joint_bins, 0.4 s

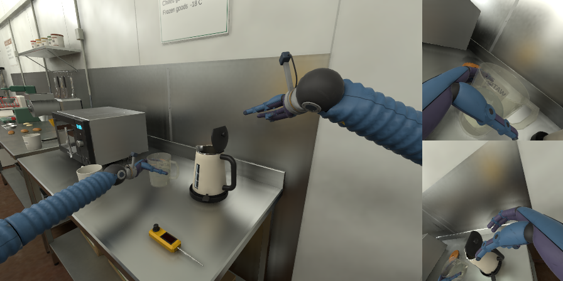R joints 98 60 -61 125 -131 82 -37, 717 -237 403, 71 60 -36, 60 -79 -14, 60, tips 15 4 143, 24 79 142, 6 79 142, -9 32 70. L joints 76 32 -69 69 85 -18 66, 1041 92 83, 25 -93 -29, -97 -26 0, 114, tips 14 27 139, 23 -104 143, 6 -102 143, -10 -103 138. Torso joints 305. Camera 126 -14 495, 95 -14 -29, -14 -99 1

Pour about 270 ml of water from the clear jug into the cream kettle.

128 128 128 128 128 128 128 132 128 128 128 128 128 128 128 128 128 128 128 128 128 128 128 128 128 128 128 222 128 128 128 128 128 128 128 128 128 128 128 128 128
